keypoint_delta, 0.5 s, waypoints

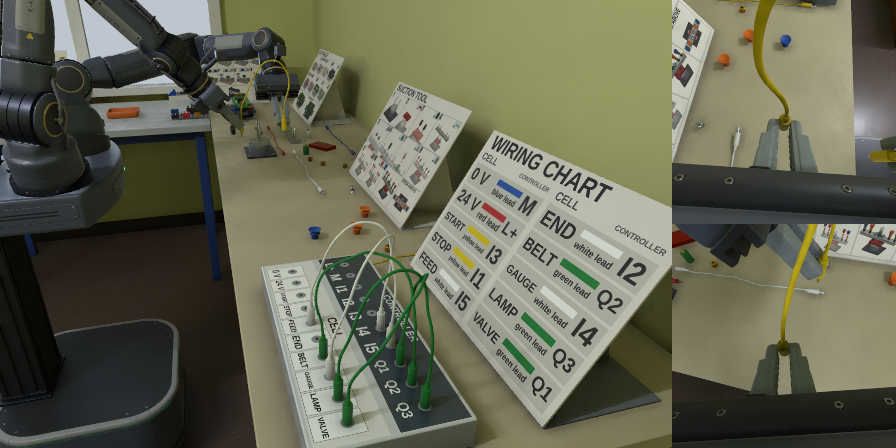R -249 286 1215, 54 77 34, 53 0 -85, 11. L -136 284 1239, 19 76 -61, -95 0 -30, 10. Base. Camera 1267, 0 42 91, 100 0 0

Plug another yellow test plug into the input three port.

R501500499505500491493500509 L501500499509500503489500497 B503433500
